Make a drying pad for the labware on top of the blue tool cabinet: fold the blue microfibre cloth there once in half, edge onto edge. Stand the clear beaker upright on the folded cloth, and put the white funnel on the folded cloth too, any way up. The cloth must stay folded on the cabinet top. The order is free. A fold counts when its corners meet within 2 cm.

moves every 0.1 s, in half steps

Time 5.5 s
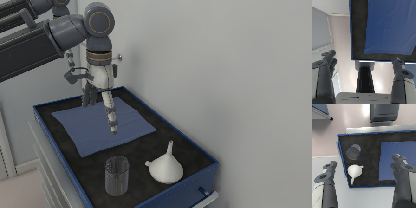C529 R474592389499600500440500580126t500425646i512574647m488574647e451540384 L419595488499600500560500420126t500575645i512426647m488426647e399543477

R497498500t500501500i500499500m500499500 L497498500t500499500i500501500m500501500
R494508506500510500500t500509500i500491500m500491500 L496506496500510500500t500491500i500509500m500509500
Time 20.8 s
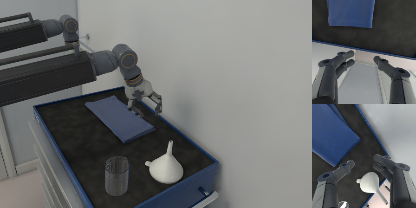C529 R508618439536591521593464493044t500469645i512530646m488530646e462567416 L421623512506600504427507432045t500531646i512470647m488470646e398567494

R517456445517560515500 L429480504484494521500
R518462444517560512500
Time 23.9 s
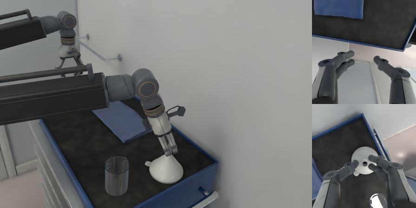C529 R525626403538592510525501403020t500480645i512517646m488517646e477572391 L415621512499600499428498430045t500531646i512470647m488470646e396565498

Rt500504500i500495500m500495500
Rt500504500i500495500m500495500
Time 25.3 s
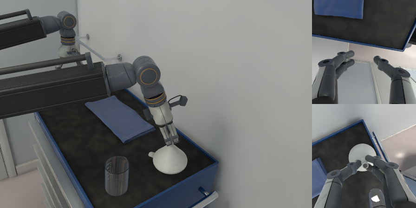C529 R525617402538592510525501403006t500486645i512511647m488509647e478565391 L415621512499600499428498430045t500531646i512470647m488470646e396565498

R472494538499494501500
R447490572497486503500
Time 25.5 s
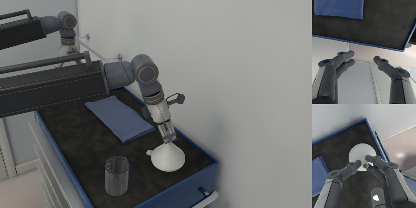C529 R521617408537592511528500404006t500486645i512511647m488509647e476565393 L415621512499600499428498430045t500531646i512470647m488470646e396565498

R434486590497482503500
R436486589499482501500
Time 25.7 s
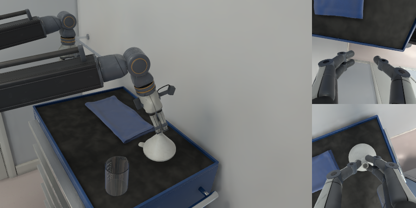C529 R515616417535593512534499406006t500486645i512511647m488509647e471564400 L415621512499600499428498430045t500531646i512470647m488470646e396565498

R436488589500482503500
R436490589498480504500
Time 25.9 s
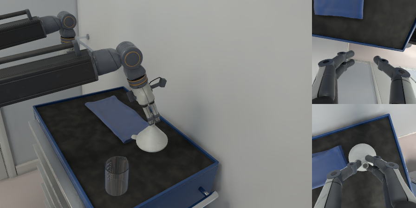C529 R508615426533593514540499409006t500486645i512511647m488509647e466563407 L415621512499600499428498430045t500531646i512470647m488470646e396565498

R436490589498480504500
R437488590500482503500
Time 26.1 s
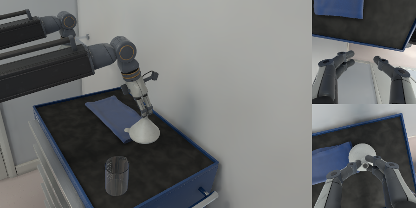C529 R502614436531594516547499412006t500486645i512511647m488509647e461562414 L415621512499600499428498430045t500531646i512470647m488470646e396565498

R436490589500482503500
R437492588499482501500
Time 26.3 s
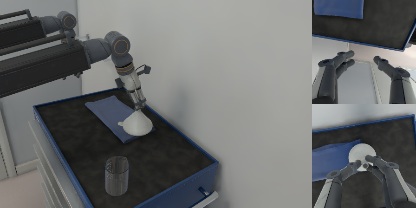C529 R495614446529594517553499415006t500486645i512511647m488509647e457561422 L415621512499600499428498430045t500531646i512470647m488470646e396565498

R437496588500482500500
R436498589501484501500
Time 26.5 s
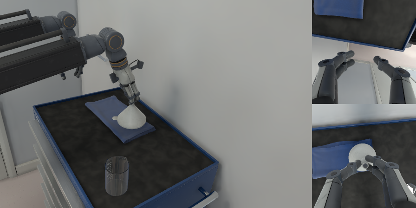C529 R489614455528594519558499418006t500486645i512511647m488509647e452561429 L415621512499600499428498430045t500531646i512470647m488470646e396565498

R436500589500484503500
R438500589500484503500
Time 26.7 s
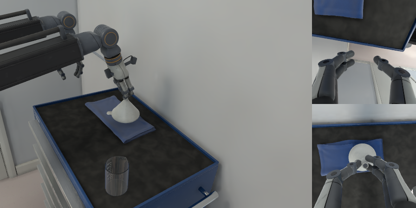C529 R482614465526594520562499422006t500486645i512511647m488509647e447561436 L415621512499600499428498430045t500531646i512470647m488470646e396565498

R438502589501486501500
R437502588501486501500
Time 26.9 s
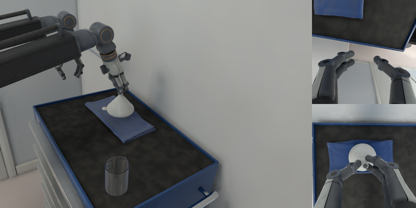C529 R477614472525594521565500424006t500486645i512511647m488509647e443561444 L415621512499600499428498430045t500531646i512470647m488470646e396565498

R434502588500484500500
R439504583500484500500
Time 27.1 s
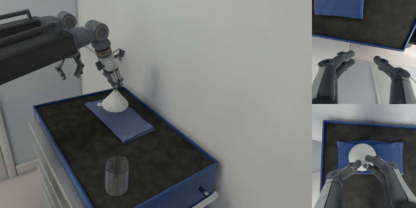C529 R469615484523595523571500429006t500486645i512511647m488509647e438562451 L415621512499600499428498430045t500531646i512470647m488470646e396565498

R453518564501488501500
R471532542501492501500
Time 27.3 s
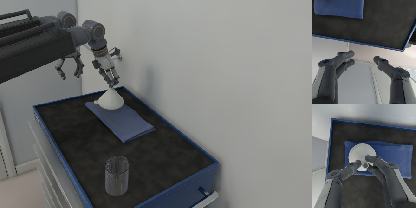C529 R465618490522595524573500432006t500486645i512511647m488509647e434563457 L415621512499600499428498430045t500531646i512470647m488470646e396565498

R485534519
R493526504
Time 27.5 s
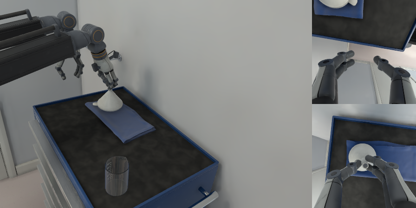C529 R464621492522595524574500433006t500486645i512511647m488509647e433566459 L415621512499600499428498430045t500531646i512470647m488470646e396565498

R497514497
hold
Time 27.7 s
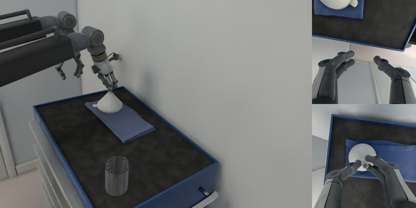C529 R464623492522595524574500433006t500486645i512511647m488509647e433568459 L415621512499600499428498430045t500531646i512470647m488470646e396565498

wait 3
R500496497
R502498496
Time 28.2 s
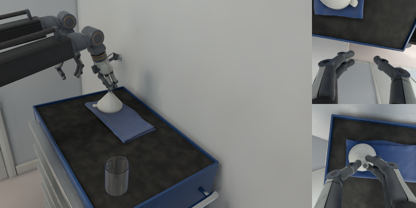C529 R464623492522595524574500433006t500486645i512511647m488509647e433568459 L415621512499600499428498430045t500531646i512470647m488470646e396565498

hold
hold
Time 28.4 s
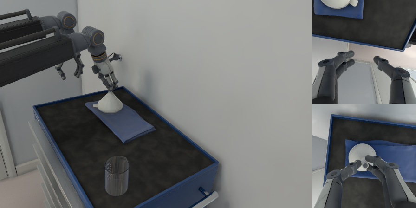C529 R464623492522595524574500433006t500486645i512511647m488509647e433568459 L415621512499600499428498430045t500531646i512470647m488470646e396565498

hold
R499494499t500505498i500494498m500496498
R497490497t500499500i500499500m500499500
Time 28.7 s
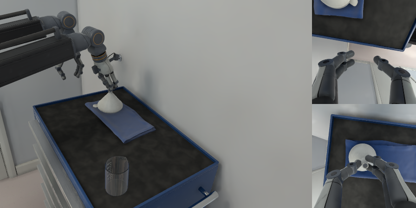C529 R464623492522595524574500433006t500486645i512511647m488509647e433568459 L415621512499600499428498430045t500531646i512470647m488470646e396565498

R497488497t500499500i500502500m500502500
R497486497t500498500i500503500m500503500
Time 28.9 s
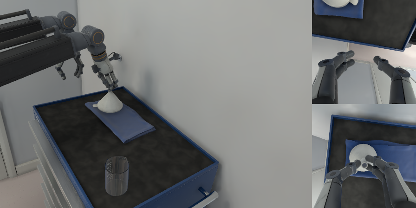C529 R464622491522595524574500433009t500484645i512512647m488510647e433567459 L415621512499600499428498430045t500531646i512470647m488470646e396565498

R494468494t500497500i500504500m500504500
R493450487t500492500i500510500m500512500
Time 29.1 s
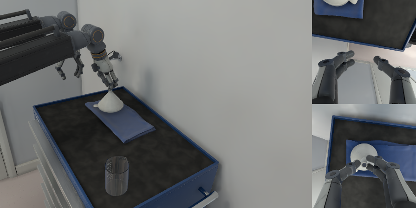C529 R464619491522595524574500433012t500483645i512514647m488512647e433565458 L415621512499600499428498430045t500531646i512470647m488470646e396565498

R494444467500504500500t500484500i500516500m500519500
R500448445499508501500t500478501i500522500m500524500
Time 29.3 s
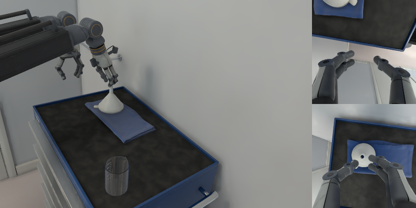C529 R463614488522595524573500432028t500476645i512521647m488521647e432561456 L415621512499600499428498430045t500531646i512470647m488470646e396565498

R509470417500514503500t500474501i500526500m500526500
R517492399498516504500t500473500i500527500m500527500
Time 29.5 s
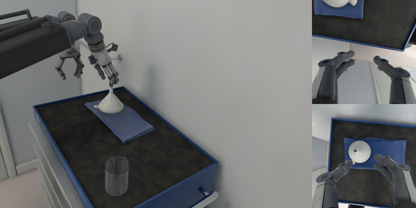C529 R464610480522595523570501429059t500460646i512536647m488536647e433557449 L415621512499600499428498430045t500531646i512470647m488470646e396565498

R520502390498518504500i500521499m500521499
R522502390497518503500i500512499
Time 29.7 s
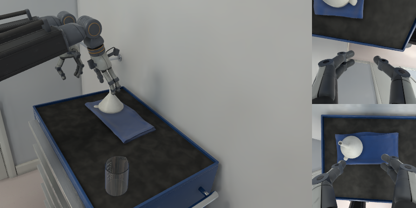C529 R466610469522595521565502424089t500445646i512552647m488552647e434558440 L415621512499600499428498430045t500531646i512470647m488470646e396565498

R522502390497520503500
R521504392497520503500t500499500m500502500
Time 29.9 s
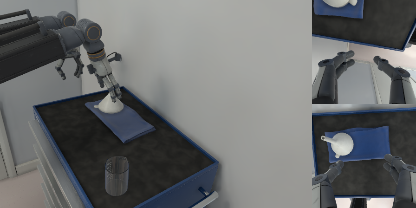C529 R468611457522596519560502420097t500442646i512556647m488556646e435558431 L415621512499600499428498430045t500531646i512470647m488470646e396565498

R521504392497518503500
R520502390497518503500
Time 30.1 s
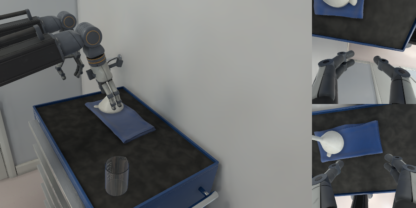C529 R471612446523596517554502416098t500442646i512556647m488557646e437559422 L415621512499600499428498430045t500531646i512470647m488470646e396565498

R520502390497518503500
R521504392497520503500
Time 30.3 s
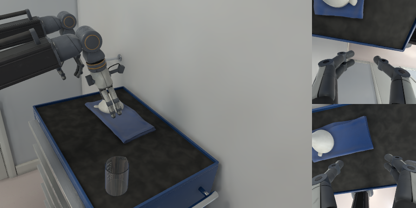C529 R473612434523596515548502413098t500442646i512556647m488557647e438559414 L415621512499600499428498430045t500531646i512470647m488470646e396565498

R521504392497520503500
R521504392497518503500
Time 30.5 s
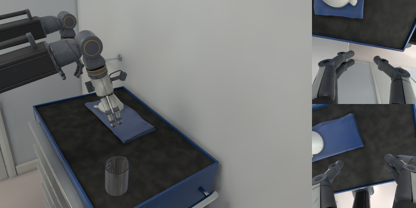C529 R475613423523597512542502409098t500442646i512556647m488557647e440560405 L415621512499600499428498430045t500531646i512470647m488470646e396565498

R520506390499518501500
R520510390497520500500
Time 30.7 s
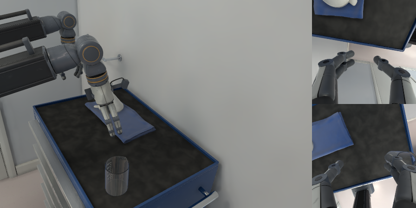C529 R478614411522597511536502407098t500442646i512556647m488557647e441561396 L415621512499600499428498430045t500531646i512470647m488470646e396565498

R520514393499520499500
R519518396499518499500
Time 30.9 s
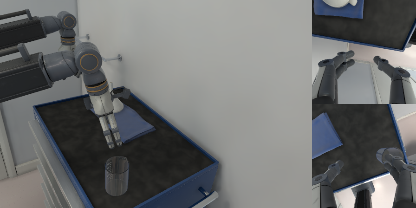C529 R480616400524597509529501404098t500442646i512556647m488557647e442562388 L415621512499600499428498430045t500531646i512470647m488470646e396565498

R520520393499518499500
R518520400499518499500
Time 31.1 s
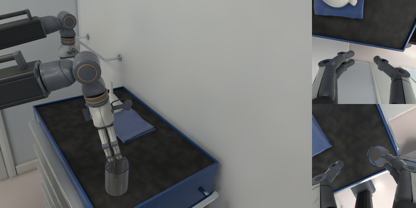C529 R482618389524597507523501403098t500442646i512556647m488557647e443564380 L415621512499600499428498430045t500531646i512470647m488470646e396565498

R509512437499512499500
R501502477
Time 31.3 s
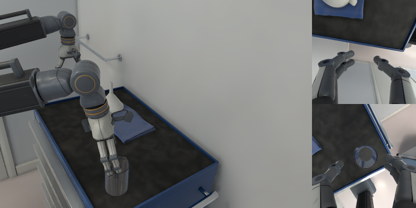C529 R484620381525597506518501402098t500442646i512556647m488557647e444566374 L415621512499600499428498430045t500531646i512470647m488470646e396565498

hold
hold
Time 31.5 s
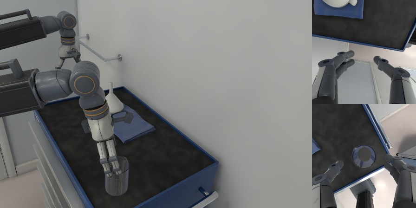C529 R484620381525597505517501402098t500442646i512556647m488557647e444566374 L415621512499600499428498430045t500531646i512470647m488470646e396565498

hold
hold
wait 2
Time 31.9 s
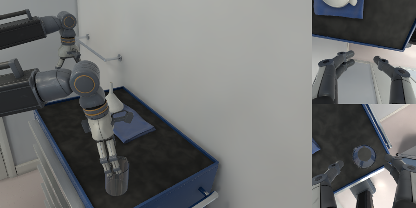C529 R483620381525597505518500402098t500442646i512556647m488557647e444566374 L415621512499600499428498430045t500531646i512470647m488470646e396565498

R497498500
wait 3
R503522500t500506500i500495500m500495500
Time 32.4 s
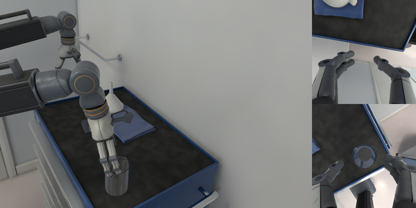C529 R483620381525597505518500402098t500442646i512556647m488557647e444566374 L415621512499600499428498430045t500531646i512470647m488470646e396565498

R507546502499500499500
R510558502i500495500m500495500
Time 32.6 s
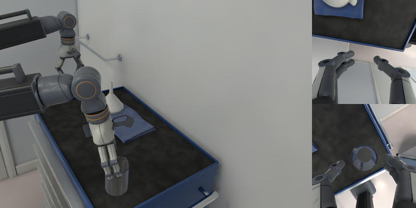C529 R484625381525597505518500402090t500446646i512553647m488554646e445570374 L415621512499600499428498430045t500531646i512470647m488470646e396565498

R507554502i500495500m500495500
R506544500t500501500i500495500m500495500
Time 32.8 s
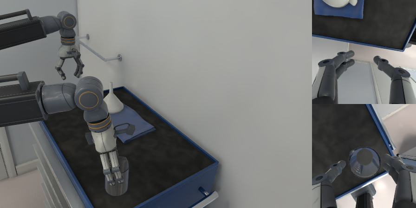C529 R485631381525597504518500402087t500447646i512551646m488551646e445575375 L415621512499600499428498430045t500531646i512470647m488470646e396565498

R503530500t500502500i500495500m500495500
R500516500t500503500i500495500m500495500
